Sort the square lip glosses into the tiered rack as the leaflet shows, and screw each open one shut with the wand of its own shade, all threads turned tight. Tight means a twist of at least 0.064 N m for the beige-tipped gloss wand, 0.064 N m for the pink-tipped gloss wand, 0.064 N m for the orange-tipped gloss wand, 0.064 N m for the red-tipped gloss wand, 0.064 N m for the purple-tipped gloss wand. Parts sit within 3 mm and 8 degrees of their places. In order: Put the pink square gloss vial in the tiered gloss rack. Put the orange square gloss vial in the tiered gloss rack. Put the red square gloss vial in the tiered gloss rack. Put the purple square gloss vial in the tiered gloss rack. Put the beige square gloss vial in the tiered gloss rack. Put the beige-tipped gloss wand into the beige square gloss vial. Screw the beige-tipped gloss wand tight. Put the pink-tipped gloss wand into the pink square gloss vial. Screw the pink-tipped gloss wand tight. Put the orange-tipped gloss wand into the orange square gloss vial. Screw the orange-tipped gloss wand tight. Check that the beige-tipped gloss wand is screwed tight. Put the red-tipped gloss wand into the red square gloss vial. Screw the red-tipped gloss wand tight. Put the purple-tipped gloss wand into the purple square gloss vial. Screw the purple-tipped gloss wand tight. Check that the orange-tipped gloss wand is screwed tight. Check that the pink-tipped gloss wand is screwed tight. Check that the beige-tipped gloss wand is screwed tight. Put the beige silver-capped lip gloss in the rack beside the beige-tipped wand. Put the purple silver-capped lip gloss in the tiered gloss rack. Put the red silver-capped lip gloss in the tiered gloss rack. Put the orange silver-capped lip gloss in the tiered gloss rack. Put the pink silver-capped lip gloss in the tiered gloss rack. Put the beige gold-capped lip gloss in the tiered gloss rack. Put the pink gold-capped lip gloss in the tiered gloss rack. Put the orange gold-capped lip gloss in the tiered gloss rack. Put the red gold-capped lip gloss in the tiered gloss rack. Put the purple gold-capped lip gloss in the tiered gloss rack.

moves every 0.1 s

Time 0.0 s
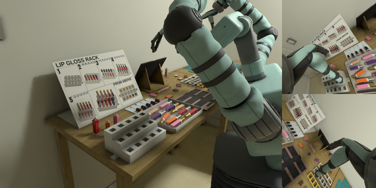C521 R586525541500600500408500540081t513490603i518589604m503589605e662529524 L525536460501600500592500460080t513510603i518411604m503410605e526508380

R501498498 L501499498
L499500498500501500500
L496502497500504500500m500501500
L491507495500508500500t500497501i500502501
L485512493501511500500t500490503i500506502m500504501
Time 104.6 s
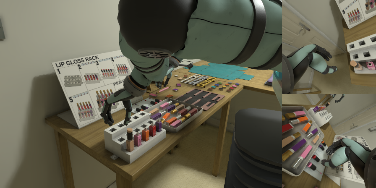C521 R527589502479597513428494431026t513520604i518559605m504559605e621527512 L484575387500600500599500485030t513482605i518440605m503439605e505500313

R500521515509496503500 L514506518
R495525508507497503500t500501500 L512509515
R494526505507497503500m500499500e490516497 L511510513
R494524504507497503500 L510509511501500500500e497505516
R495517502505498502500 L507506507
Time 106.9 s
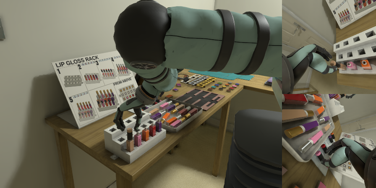C521 R523605507472593525434500425025t513521604i518559605m504558605e617537510 L490586396500600500599500485028t513481605i518441605m503441605e502508326

L500508498t500499500
L500504498500500500500
hold
L501499499
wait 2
L501499499
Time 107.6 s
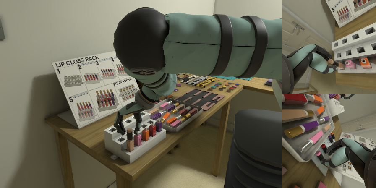C521 R523605507472593525434500425025t513521604i518559605m504558605e617537510 L490589395501600500599499485027t513481605i518441605m503441605e502509326

L502499500t500497500i500503500m500503500
Lt500494500i500505500m500505500
Li500505500m500505500
Lt500495500i500506500m500505500
Lt500495500i500506500m500505500
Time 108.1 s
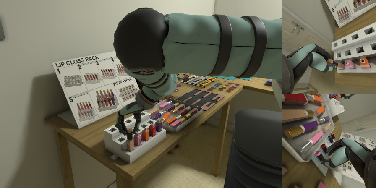C521 R523605507472593525434500425025t513521604i518559605m504558605e617537510 L490589396501600500599499485014t513475605i518448606m503447606e502510327

Lt499495500i500506500m500506500
Lt499500500i500501500m500504500
Lt500494498i500504498m500501499
Lt501488496i499507497m500502498
hold
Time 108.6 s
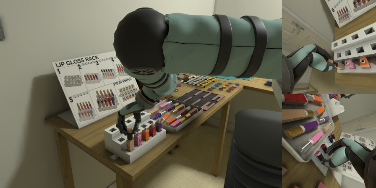C521 R523605507472593525434500425025t513521604i518559605m504558605e617537510 L490589396501600500599499485011t513473605i518450605m503449605e502510327

Lm500503498
R501498499
L501498499500503500500
L501499499500519500500
L501500498500536500500e503500471
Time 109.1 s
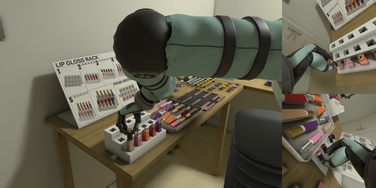C521 R523605508472593525434500425025t513521604i518559605m504558605e617537510 L491589396501600499594499465011t513473605i517450605m503449605e502510324

L501499497500543499500t501489497i500508498m501504499
L502499497501544499500t501487496i500508497
L502500497501544499500i500509496m501505498e505490483
L501500497501543499500i499509497
L501499499501533499500
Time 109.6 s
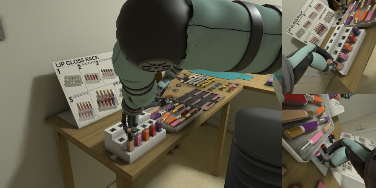C521 R523605507472593525434500425025t513521604i518559605m504558605e617537510 L491589395501600498540498408010t514472605i518450605m504449605e505504313

L501499499501522500500t500487495
L501500499501517500500
L499499499500516500500t499489497i500507498m500504499e500492511
L499499499500516500500t500487496i500508497e498520489
L501500498500525500500t499488496i500507497
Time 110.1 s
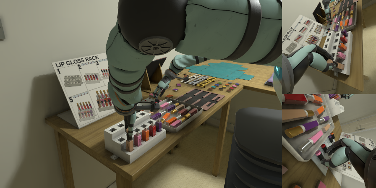C521 R524606507472593525434500425025t513521604i518559605m504558605e617537510 L491590396501600498506498400010t514472604i518451605m503449605e505500316

L501500497500537500500t500487496i499508497m500505498
L501499497501543499500
L501499498501545499500
L501499499501545499500
L501498499500544499500e496523532
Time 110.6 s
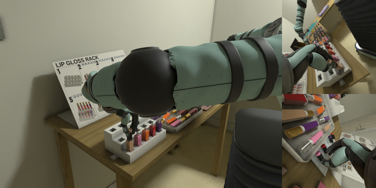C521 R523605507472593525434500425025t513521604i518559605m504558605e617537510 L491589395501600499431500428009t514472604i518451605m503449605e503521316

L500498499500544500500e497522536
L500499498500544500500e499520539
L500499498499544501500
L500499499499544501500
L500499499499531501500
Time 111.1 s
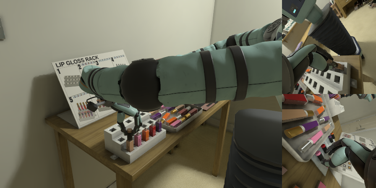C521 R523605507472593525434500425025t513521604i518559605m504558605e617537510 L491590394501600500400501501009t514472604i518451605m503449605e503529336

L500498499499513501500
hold
Lt498491497i500505498
Lt498492497
L501499499
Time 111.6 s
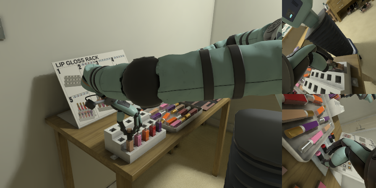C521 R523605507472593525434500425025t513521604i518559605m504558605e617537510 L491590394501600499400501507010t513472604i518451605m503449605e503529339

Li499504499
Lt499494499i499503500m501503499
Lt500499500i500501500m500501500
Lt500501500i501500500m500499500
Lt500501500i501498500m500498500
Lt500501500m500498500
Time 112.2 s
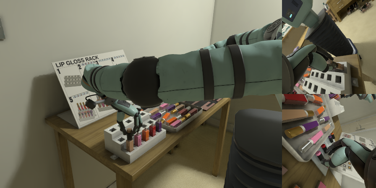C521 R523605507472593525434500425025t513521604i518559605m504558605e617537510 L491590394500600499400500506013t513474605i519450605m503447606e503529339

Lt500502500i500497500m500497500
Lt500506500i500493500m500494500
Lt500505500i499493500
hold
hold
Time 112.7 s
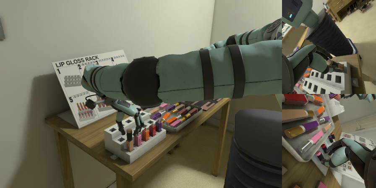C521 R523605507472593525434500425025t513521604i518559605m504558605e617537510 L491590394500600499400500506025t513480605i518442606m503441606e503529339

hold
hold
L501498498500494500500
L502498499500475500500
L502499499500458501500
L501499498500451501500
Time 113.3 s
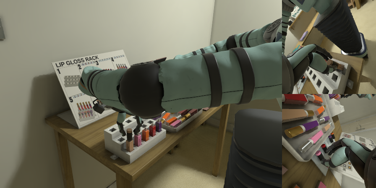C521 R523605507472593525434500425025t513521604i518559605m504558605e617537510 L491590395500600498407499462026t513480605i518442606m503441606e503529330

L501498498501450500500
L501498499501450500500
L501498500500450500500e505488464
L501498501500450500500
L501498501501452501500
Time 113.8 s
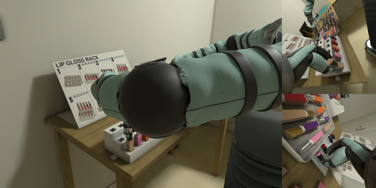C521 R523605507472593525434500425025t513521604i518559605m504558605e617537510 L491590395501600497478497403026t513480605i518442606m503441606e505524309

L501498500501456501500
L502498500501459500500
L503498501501459500500e502503496
L502498501500457501500
L500498500500454501500
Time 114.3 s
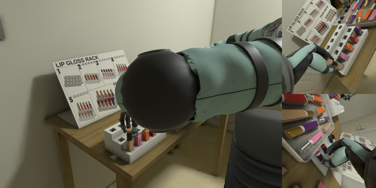C521 R523605507472593525434500425025t513521604i518559605m504558605e617537510 L491590395502600498556497418026t513480605i518442606m503441606e506520305

L500498500501452501500
L499498501500450502500
L500498501499450502500
L500498500499462502500
L501498500499483501500
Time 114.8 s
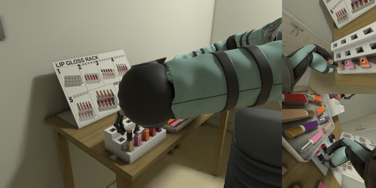C521 R523605508472593525434500425025t513521604i518559605m504558605e617537510 L490589396501600501599499484026t513480605i518442606m503441606e503527318

L501498499499496500500
hold
hold
L501500498
L501500498t499496500i500504500m500504500
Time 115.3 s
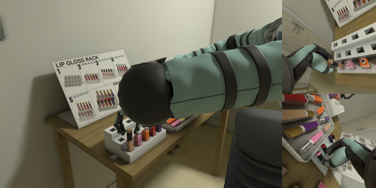C521 R523605507472593525434500425025t513521604i518559605m504558605e617537510 L490589396501600500599499485025t513480605i518442606m503441606e503527320

Lt499494500i500506500m500506500
L501499498i500506500m500506500
Lt500495500i500506500m500506500
Lt500495500i500506500m500506500
Lt501500500i500501500m500507500
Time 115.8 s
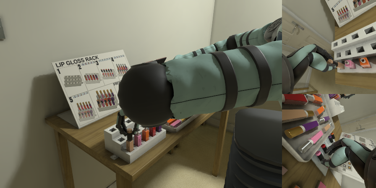C521 R523605507472593525434500425025t513521604i518559605m504558605e617537510 L490589395501600500599499485013t512474605i518449606m503449606e503527319

L501499499500503500500t501496499i500504499m500502499
L501499499500518500500t501490497i500506498m501502498
L501499499500535500500t500487496i500508497e504496473
L502499498501543500500t500487496i499508497m501503498
L502499497501545499500t500487496i499509497m500504498
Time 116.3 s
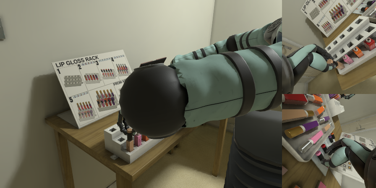C521 R523605507472593525434500425025t513521604i518559605m504558605e617537510 L491590396501600499577498437011t513473605i518450606m504450605e505525310

L502499498501545499500t501486496i499510497m500505498
L501499498501544499500t501486495
L501499498501543499500i499510496
L500499498501542499500
L499499498501542500500
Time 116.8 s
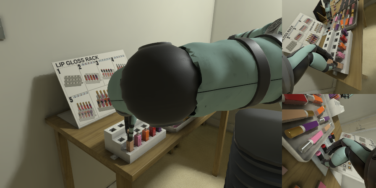C521 R523605507472593525434500425025t513521604i518559605m504558605e617537510 L491590395500600498506498400010t513473604i518450605m503450605e506518305

L499499499501543500500
L501499499501544499500
L501499499501545498500
L501499499500545499500
L501498499500544500500
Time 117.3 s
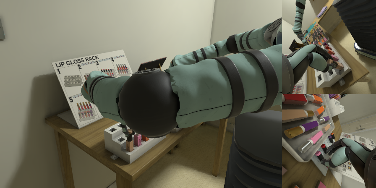C521 R523605507472593525434500425025t513521604i518559605m504558605e617537510 L491590394500600499428500430010t513473604i518450605m503450605e504528315

L500498499500544500500e495503542
L501499499499544500500
L501499499499544500500
L500499499499542500500t500489497i500508498m500503499
L500498499499527500500t500496499i500503499m500501499
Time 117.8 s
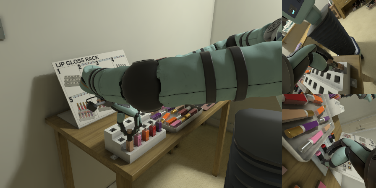C521 R523605508472593525434500425025t513521604i518559605m504558605e617537510 L491590394501600500400501502010t513473604i518450606m503450606e503530336

Lt500501500i499500500m500499500
L501499498499502501500t500501500i499499500m500499500
Lt500502500i500498500m500498500
Lt500502500i500498500m500498500
Lt500505500i500494500m500494500
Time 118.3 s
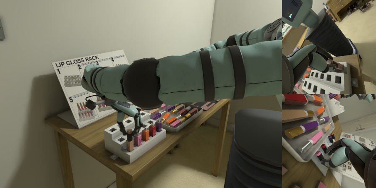C521 R523605507472593525434500425025t513521604i518559605m504558605e617537510 L491590394501600499400501506016t513476604i518447606m503447606e504529339

Lt500505500i500494500m500494500
Lt500503500
L501498499
hold
hold
L501499499500497500500
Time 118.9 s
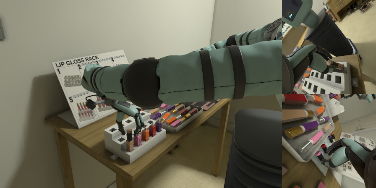C521 R523605507472593525434500425025t513521604i518559605m504558605e617537510 L491590394500600499400501506025t513480604i518442606m503442606e504529339

L501499499500481500500
L501499498500462501500e498500467
L501499498500452501500
L501498498501450500500
L502498499501450500500e504495457
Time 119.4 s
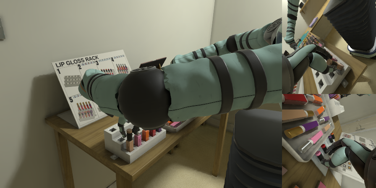C521 R523605507472593525434500425025t513521604i518559605m504558605e617537510 L491590394500600498424499435025t513480604i518442606m503442606e503529322

L502498500501450500500
L501498500501450500500
L501499499501451501500
L501499499501454501500e502472488
L502498500501458500500
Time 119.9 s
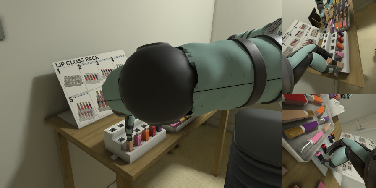C521 R523605507472593525434500425025t513521604i518559605m504558605e617537510 L491590395501600498506498400025t513480604i518442606m503442606e506519306

L504498501501460500500e501501495
L503498501500458500500e503526493
L499498500500455501500
L499497500501452502500
L500498501500450501500
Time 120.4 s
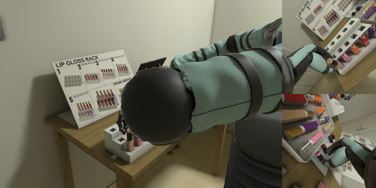C521 R523605507472593525434500425025t513521604i518559605m504558605e617537510 L491590395502600499580498439025t513480604i518442606m503442606e506525307

L500498501500450501500
L500498500499457502500
L500498500499476502500
L501499499499493501500
hold
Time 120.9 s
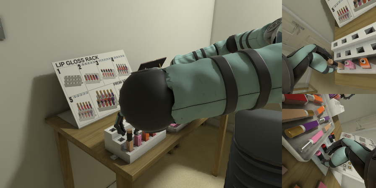C521 R523605507472593525434500425025t513521604i518559605m504558605e617537510 L490590396501600500599499485025t513480604i518442606m503442606e504529319

hold
hold
L500500499t500497500i500505500m500503500
Lt500495500i500507500m500506500
L500499499t500495500i500507500
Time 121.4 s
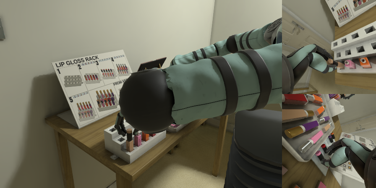C521 R523605507472593525434500425025t513521604i518559605m504558605e617537510 L490590395501600500599499485018t513477605i518447606m503445606e504529319

Lt500495500i500507500m500506500
Lt500496500i500507500m500506500
Lt500501500i500502499m500506500
L501499499500503500500m500506500
L501499499500519499500t500495499i500507498m500501499
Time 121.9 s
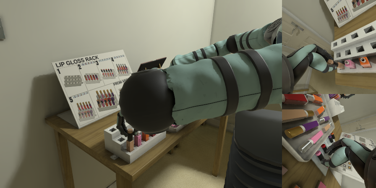C521 R523605507472593525434500425025t513521604i518559605m504558605e617537510 L490590396501600499598499479013t513477605i518450606m503453606e504529319

L501499499500535499500t500488497i500509498m501501499e504494473
L502499498501542500500t500483495i499511497m501502498
L502499497501544500500t501482495i499512496m500504498
L502499497501545499500t501484495
L502500498501545499500t502484495
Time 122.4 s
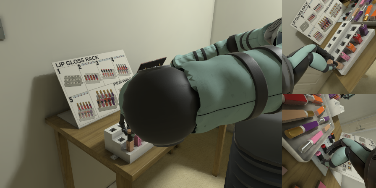C521 R523605507472593525434500425025t513521604i518559605m504558605e617537510 L491590395501600498552498415010t512474605i519452606m503452605e506525305

L501500498501544499500
L499499498501543499500
L498499498501542500500
L499499498501543500500
L501499499501544499500
